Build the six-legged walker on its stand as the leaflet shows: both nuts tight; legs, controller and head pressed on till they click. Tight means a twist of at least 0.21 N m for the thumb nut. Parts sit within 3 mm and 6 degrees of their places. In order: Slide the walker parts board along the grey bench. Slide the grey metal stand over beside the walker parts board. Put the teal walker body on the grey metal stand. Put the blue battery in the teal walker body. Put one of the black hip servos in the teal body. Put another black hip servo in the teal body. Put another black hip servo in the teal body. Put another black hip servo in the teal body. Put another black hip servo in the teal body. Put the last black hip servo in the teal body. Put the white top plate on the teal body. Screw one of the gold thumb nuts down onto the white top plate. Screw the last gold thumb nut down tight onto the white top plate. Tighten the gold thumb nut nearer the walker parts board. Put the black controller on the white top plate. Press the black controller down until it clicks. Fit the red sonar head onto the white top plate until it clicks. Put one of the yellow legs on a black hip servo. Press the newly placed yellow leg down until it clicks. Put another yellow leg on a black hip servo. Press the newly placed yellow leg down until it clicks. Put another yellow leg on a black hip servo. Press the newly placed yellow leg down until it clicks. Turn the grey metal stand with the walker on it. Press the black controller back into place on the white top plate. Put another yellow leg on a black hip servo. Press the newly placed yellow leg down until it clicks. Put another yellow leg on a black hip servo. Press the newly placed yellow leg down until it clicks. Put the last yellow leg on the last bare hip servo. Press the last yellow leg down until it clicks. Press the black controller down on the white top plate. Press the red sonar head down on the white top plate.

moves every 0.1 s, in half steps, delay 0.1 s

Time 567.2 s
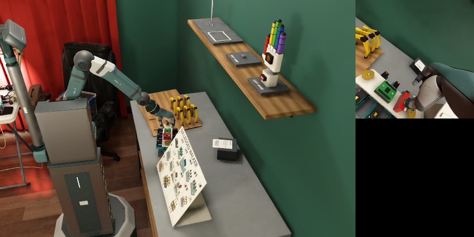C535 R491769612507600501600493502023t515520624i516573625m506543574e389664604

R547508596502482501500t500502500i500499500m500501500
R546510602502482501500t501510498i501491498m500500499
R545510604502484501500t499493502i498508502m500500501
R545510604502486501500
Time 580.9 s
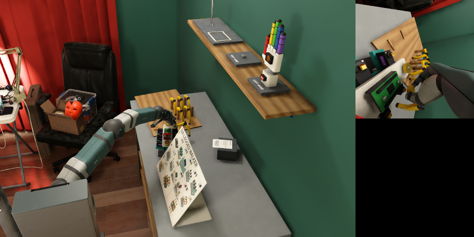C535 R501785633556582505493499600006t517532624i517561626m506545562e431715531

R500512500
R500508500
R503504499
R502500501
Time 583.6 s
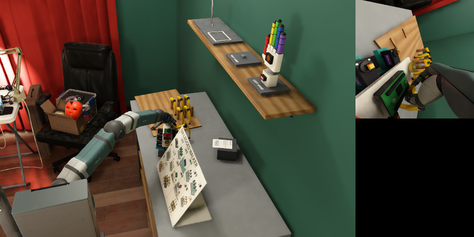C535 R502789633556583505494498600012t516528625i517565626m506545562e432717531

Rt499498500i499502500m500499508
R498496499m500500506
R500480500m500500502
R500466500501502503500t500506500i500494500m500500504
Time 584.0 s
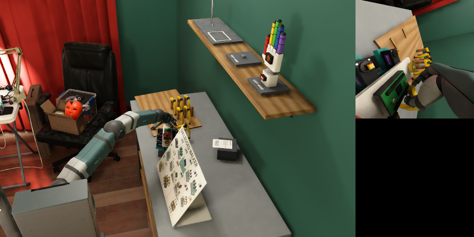C535 R502788633556583505494498600017t516524625i516569626m506543571e432717531

R500466500504508509500m500500503
R502476501505514515500t500505500i500494500
R503488499508518518500t499505500i500494500
R503494499509520519500i500494500
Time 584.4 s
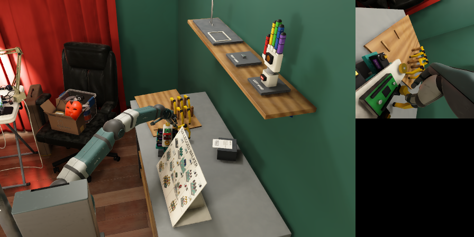C535 R502782633550587503502495600008t516530625i516563626m506543574e432715530

R503496499508522521500t500505500i501493500
R503498499508522521500t500505500i501493500
R504498500508522521500t500505500i501493500
R503496499509522519500t500505500
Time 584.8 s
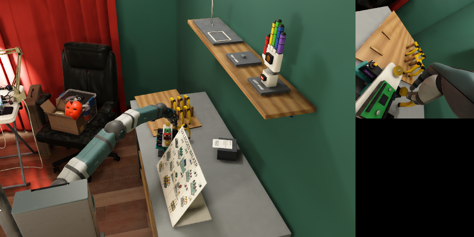C535 R502782633536593502519490598000t515536625i516555626m506543574e433717531

R503496499509522519500t500505500
R503496499509522519500t500505500i500499500
R503498499508522521500t500505498i500496498m500500499
R504498498507522520500t500505498m500500497
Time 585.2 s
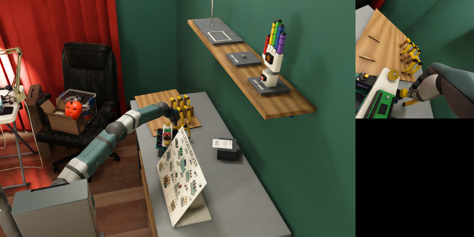C535 R502781633522597504537488592000t515540625i517552626m506543574e434719531

R504498498508522518500i501495498
R503500499509522517500m500500497
R503506499507518516500i501495499m500500497
R503512499505514512500
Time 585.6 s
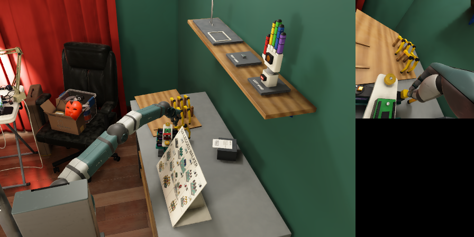C535 R502781633510599507553489584000t515540624i517551625m506543571e435721531

R500518500503508506500i501495499m500500498
R500520500
R504520500
R507522500t501505498
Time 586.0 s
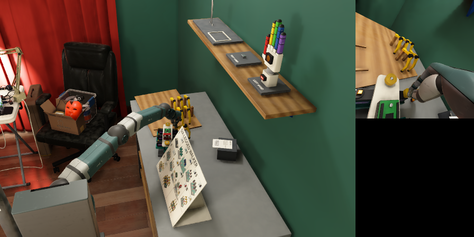C535 R502784633506599509557489581000t515540624i517550625m506543569e435723531

R506528501t501509497i501491497
R503534499t502512495i502488495m500501498
R502540501m500500497
R503546502i502489495m500500497
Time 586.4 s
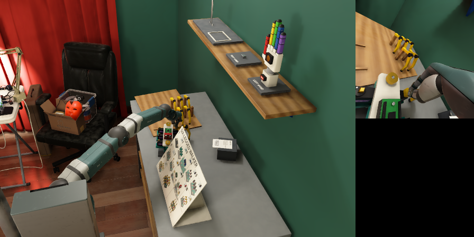C535 R503785633506599509557489581000t514541623i518550625m506544567e436725531

Rt501510496m500500497
R503544502i501490495
Rt501509496m500501498
Rt501508496i500490496
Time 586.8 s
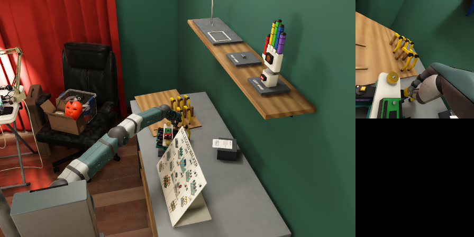C535 R503785632506599509557489581000t514542622i520550625m507544564e436725531

Ri499491496
Ri499491496
R503540502t502510497i499491496
R503528502t502510498i499490496
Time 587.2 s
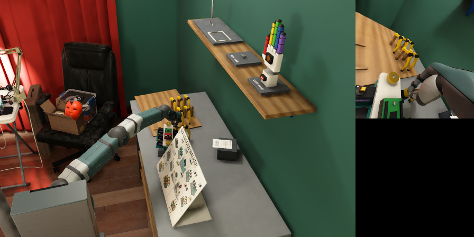C535 R503786633507599510558488581000t514541621i520549624m506545563e436725531

R503514502
R504500500t503510498
R504484500
R503464499t503505499i500494498m500500502
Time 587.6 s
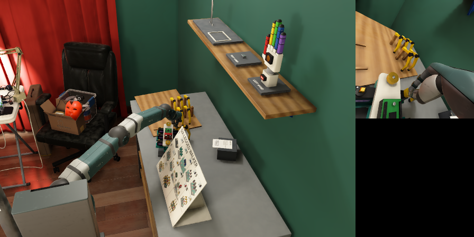C535 R503785633506599508557490581000t513542623i519550625m506545563e436725531

R500450500t502493500i498507500m500499507
R500454500t501485501i497516500m500500508
R500466500t501486501i498516500m500500506
R500480500i498511500
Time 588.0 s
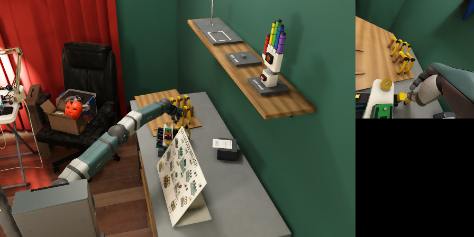C535 R503776633506599509557490581004t515533624i516560625m507544570e436723531

Rm500500502
hold
Rm500500502
hold
Rm500499501 B503500500
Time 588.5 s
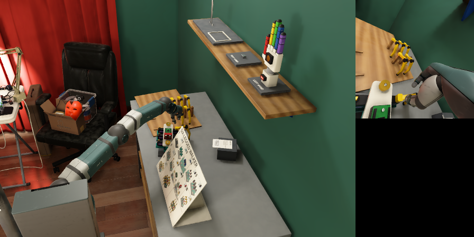C535 R503774633506599508557490581014t515526624i515567625m507544573e436722531

R500500500 B509500499
B516500499
B523500498
B529500497
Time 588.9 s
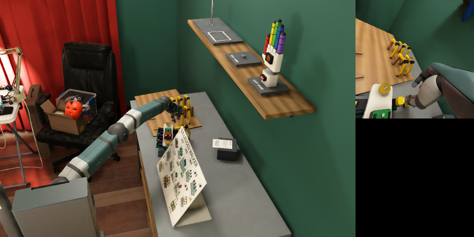C535 R503774636506599509557490581014t515526624i515567625m507543574e435722534

B534500496
B540500496
B546500496
B551500495
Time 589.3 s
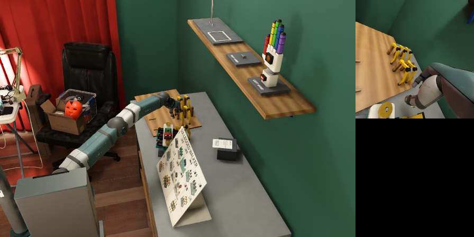C535 R500774649506599509558490581014t515526624i515567625m507543574e432722547

B556500495
B560500494
B564500494
B567499494
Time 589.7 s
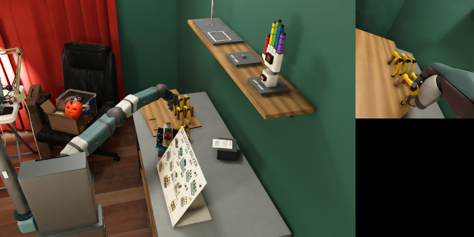C535 R497774670506599508559490580014t515526624i515567625m507543574e427722570

B569499494
B571499495
B573500495
B574500494
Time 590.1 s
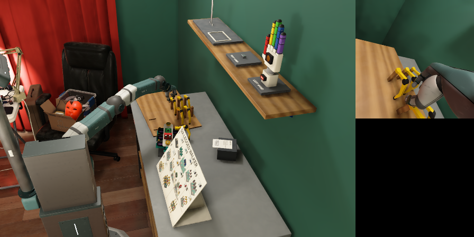C535 R493774697506599508561490579014t515526624i515567625m507543574e421722597

B574499493
B573499493
B573500495
B571500495
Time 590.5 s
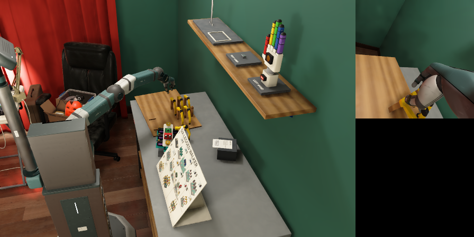C535 R490774725507599508562490577014t515526624i515567625m507543574e416722627

B569499493
B567499494
B563500496
B559500497
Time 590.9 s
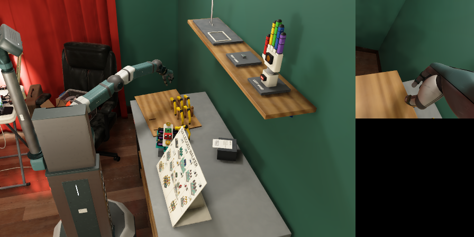C535 R487774752507599508564490576014t515526624i515567625m507543574e411722656

B555500495
B551500495
B545500495
B539500496
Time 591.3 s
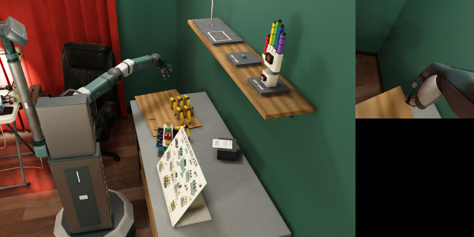C535 R485774775507599508565490576014t515526624i515567625m507543574e408722679

B533500497
B528500498
B522500498
B515500498
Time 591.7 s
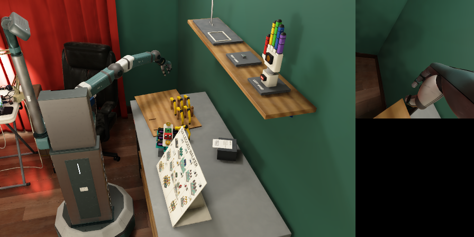C535 R484774788507599508565490575014t515526624i515567625m507543574e406722693

B508500499
hold
hold
hold
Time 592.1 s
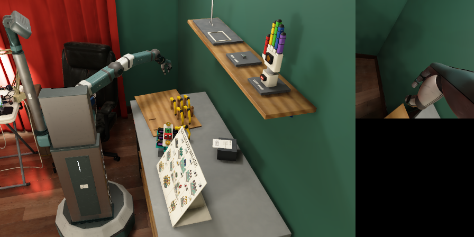C535 R484774792507599508566490575014t515526624i515567625m507543574e405722697

R506500483500502500500
R512500464500504500500
R520498441498506499500
R524498427497508501500
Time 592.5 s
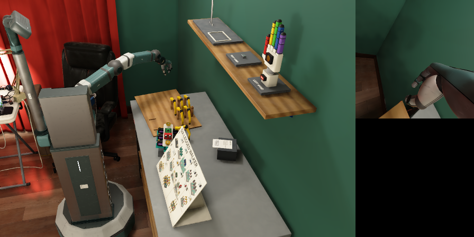C535 R485774788507599508567490574014t515526624i515567625m507543574e405717695

R528500414497510501500
R532498405497510501500
R534498401497512501500
R534500401497512501500
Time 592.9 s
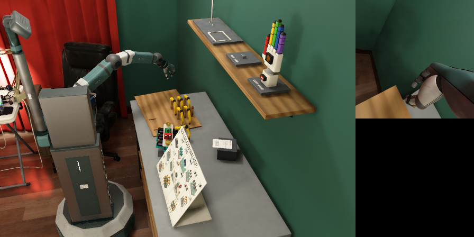C535 R490774770508600506572491569014t515526624i515567625m507543574e406703686

R537500400496512500500
R537500398496512500500
R536500398497514501500
R535500399497514501500
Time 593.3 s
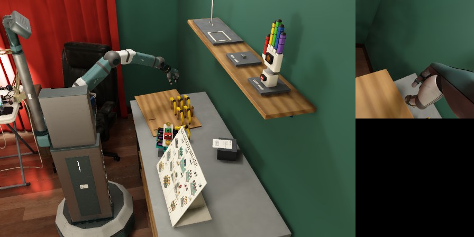C535 R498774750508600503578492563014t515526624i515567625m507543574e407695677

R535498399497514501500
R536500398496514500500
R536500398496514500500
R535500399497514501500
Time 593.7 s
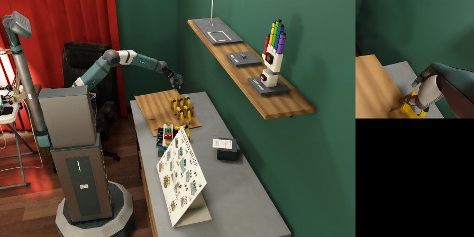C535 R505774728508600501584493554014t515526624i515567625m507543574e408690668

R535500399497514503500
R535500399497514503500
R537498400497514501500
R535500404497514501500
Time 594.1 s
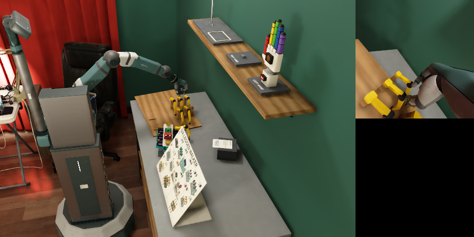C535 R512774707506600498589495545014t515526624i515567625m507543574e410688660

R529500412497512501500
R524504427497510501500
R516514455498506499500
R507524479
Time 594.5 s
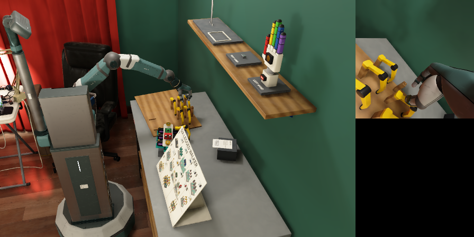C535 R518775689505600496593497537014t515526624i515567625m507543574e413687654

R501518492
R500508496
hold
hold
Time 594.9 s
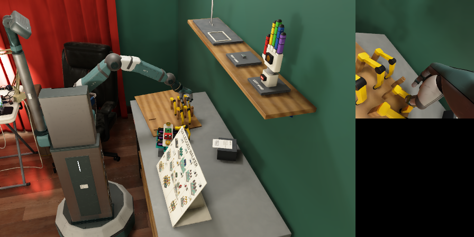C535 R519778686506600495593496536014t515526624i515567625m507543574e414689653

hold
R500512500
R500524500
R500532500
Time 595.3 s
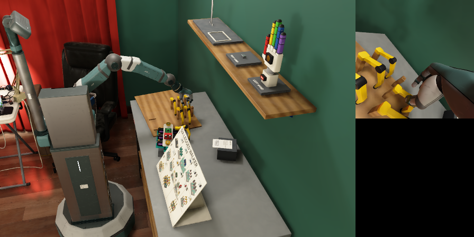C535 R519780686506600495593496536014t515526624i515567625m507543574e414689653

R500532500
R498528499
R500524500
R500514500
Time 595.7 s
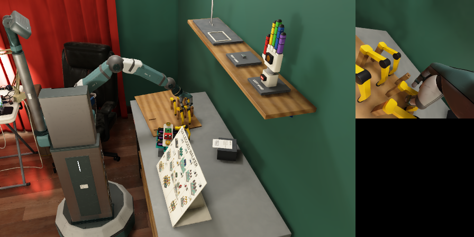C535 R519786686506600495593496536014t515526624i515567625m507543574e416692654

hold
hold
Rt500505500i500496500
hold
Ri500496500
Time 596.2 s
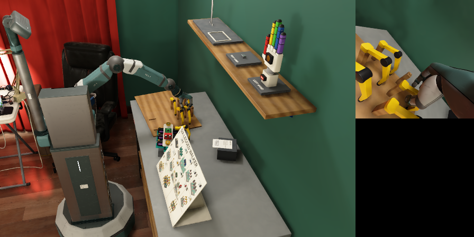C535 R519788686506600495593496536013t515527624i515566625m507543574e417692654

Rt500504500i500496500
Rt500504500i500496500
Rt500504500i500496500
Rt500504500i501496500
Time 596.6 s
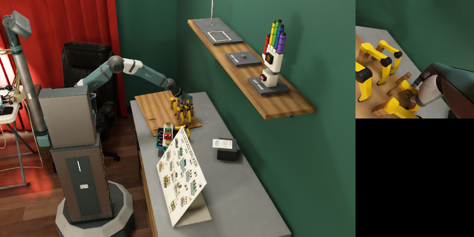C535 R519787686506600495593496536004t515533624i515561625m507543574e417692654

Rt500504500i501495500
Rt500500499i500499500
Rt500500499m500500499
Ri500500499
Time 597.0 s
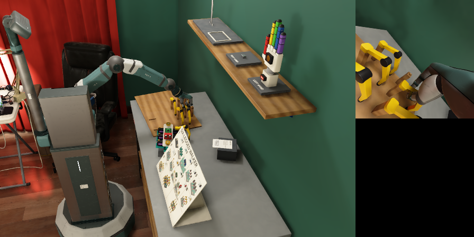C535 R519787686506600495593496536002t515535625i516559626m507543574e417692654

hold
Rt500502500
R500498500i500499500
R500490500
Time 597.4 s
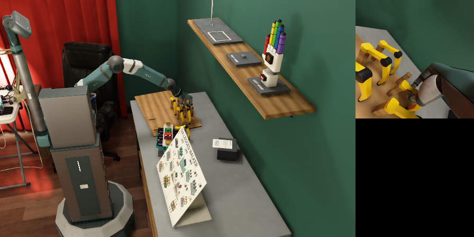C535 R519788686506600495593496536002t515534624i516559625m507543573e417692654

R500480500t500501500
R500476500
R500480500
R500488500
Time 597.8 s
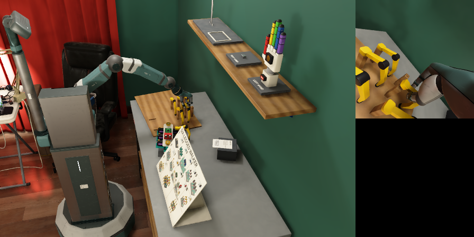C535 R519784686506600495593496536002t515534624i516559626m507543573e416691653

hold
hold
hold
Rt501508498i501492498m500500499
R498498499t502518494i503482493m500500497
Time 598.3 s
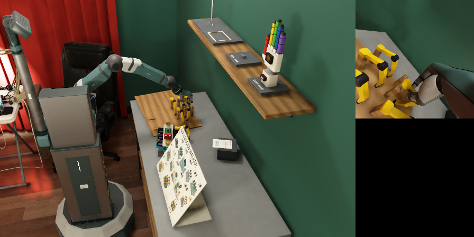C535 R519783686506600495593496536002t515534624i516559626m507543573e415690653

R498482499t503527488i505474487
R500462500t504529487i506472486m500500497
R500442500t504529486m500500497
R500428500m500500497
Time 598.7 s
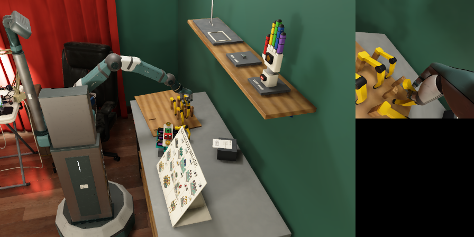C535 R519777686506600495593496536000t515536624i516557625m507544569e414689653

R500418500m500500497
R499414502t504528487i506472486m500500497
R493414516498496499500
R482418534496488498500m500500497
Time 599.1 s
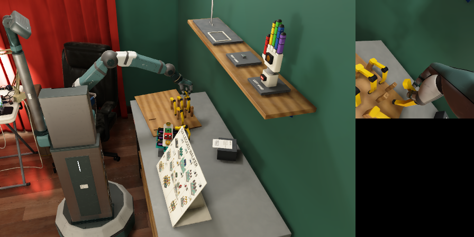C535 R519760687506600495593496536000t515537624i516557625m507544566e409684652

R467446562493480497500
R457474584492472494500
R453494595490468493500m500501499
R451498598491468491500
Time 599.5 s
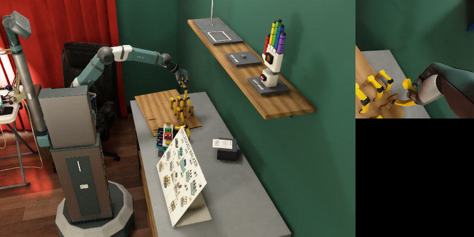C535 R512750701511599491586495551000t515537624i516557625m507544563e404680655

R449502598493468492500
R448500599493468492500
R448500599491468491500
R449500598492468490500
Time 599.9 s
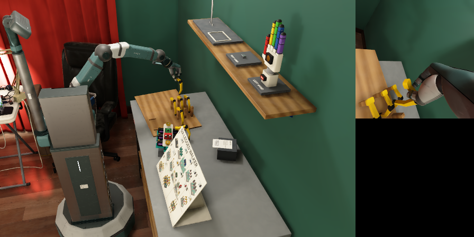C535 R502750721520597488571495570000t515537624i516557625m507545563e399678661

R448500599493468490500
R448502599493470490500
R449502598493470490500
R448500595493470490500
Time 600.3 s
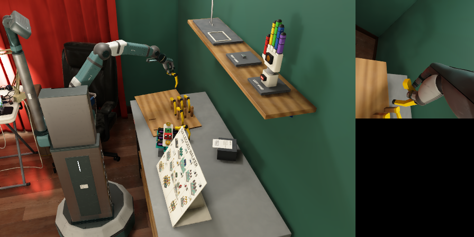C535 R492750741530595488552495585000t515537624i516557625m507545563e396679668

R447500597494470489500
R447500597494470489500
R447500597494470489500
R449500598494470489500
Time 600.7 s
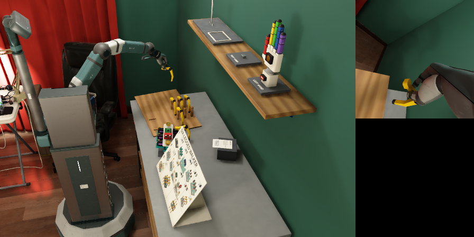C535 R482750762540591491531496595000t515537624i516557625m507545563e394682676

R448502595494472489500
R450502591495472487500
R455500580497476488500
R461500570498480490500
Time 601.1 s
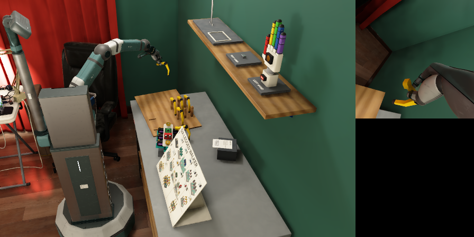C535 R472750781549587496510499599000t515537624i516557625m507545563e392688685

R471500555499484493500
R478500538498490495500
R487500518499494497500
R494500508
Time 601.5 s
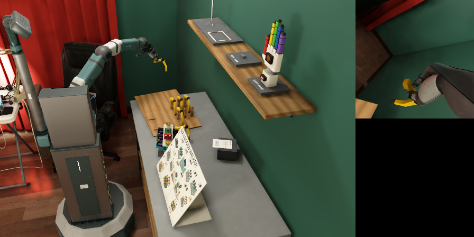C535 R466750792553585500500500600000t515537624i516557625m507545563e391693691

hold
hold
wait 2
B499500500
B495500500
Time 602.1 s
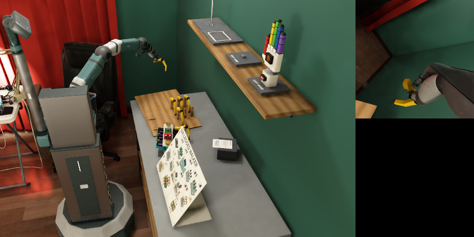C535 R466750792554584500500500600000t515537624i516557625m507545563e391693691

B489500501
B482500501
B475500502
B469500502
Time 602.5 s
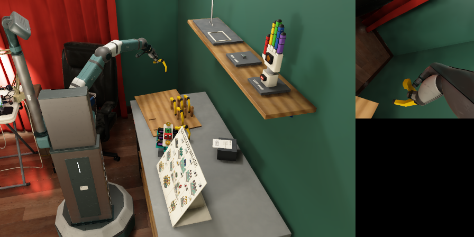C535 R467750788554584500499500600000t515537624i516557625m507545563e391693687

B464500503
B459500504
B454500504
B449500504
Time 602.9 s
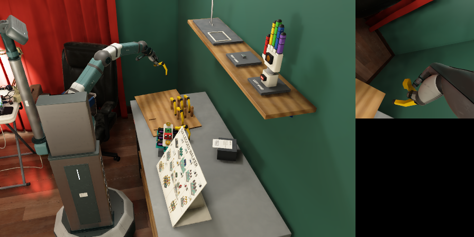C535 R468750774554584501499500600000t515537624i516557625m507545563e393693673

B444500505
B440500505
B437499505
B434499506
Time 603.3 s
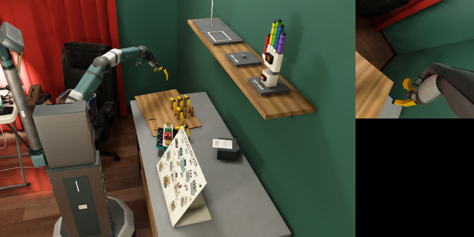C535 R470750752554584501497500600000t515537624i516557625m507545563e397693650

B431500505
B429500503
B427500505
B426499507
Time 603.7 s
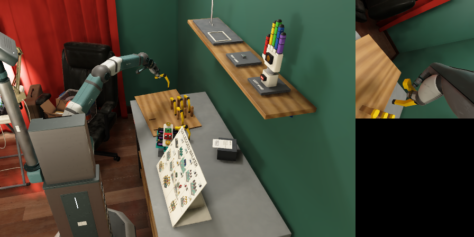C535 R473750725554584502496500600000t515537624i516557625m507545563e402693622

B426499507
B425499505
B426500504
B427500504
